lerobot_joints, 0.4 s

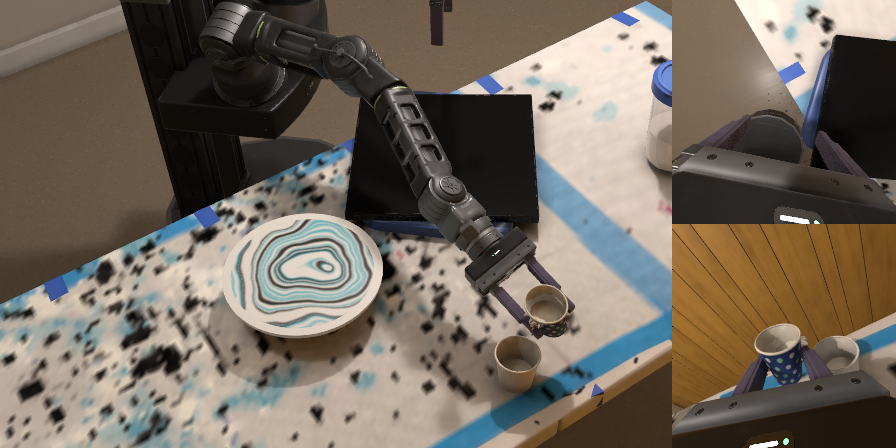R joints 13 74 -80 46 133 19 121, 744 -736 107, 75 -59 -31, -66 -68 -31, 53. L joints -52 31 -22 90 -6 72 35, 462 -33 155, 0 0 -100, 0 -100 0, 110. Torso joints 399. Camera 725 -1697 1298, -22 66 -71, 97 23 -8
{"right_j1.pos": 12.7, "right_j2.pos": 73.9, "right_j3.pos": -80.2, "right_j4.pos": 46.3, "right_j5.pos": 133.1, "right_j6.pos": 19.3, "right_j7.pos": 121.5, "right_grip.pos": 48, "left_j1.pos": -52.1, "left_j2.pos": 30.9, "left_j3.pos": -21.8, "left_j4.pos": 89.8, "left_j5.pos": -6.2, "left_j6.pos": 72.1, "left_j7.pos": 34.6, "left_grip.pos": 100, "t1.pos": 399.3}

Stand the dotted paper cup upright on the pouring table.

{"right_j1.pos": 10.0, "right_j2.pos": 77.6, "right_j3.pos": -83.7, "right_j4.pos": 45.6, "right_j5.pos": 132.3, "right_j6.pos": 13.1, "right_j7.pos": 116.9, "right_grip.pos": 47, "left_j1.pos": -52.1, "left_j2.pos": 30.9, "left_j3.pos": -21.8, "left_j4.pos": 89.8, "left_j5.pos": -6.2, "left_j6.pos": 72.0, "left_j7.pos": 34.6, "left_grip.pos": 100, "t1.pos": 399.5}
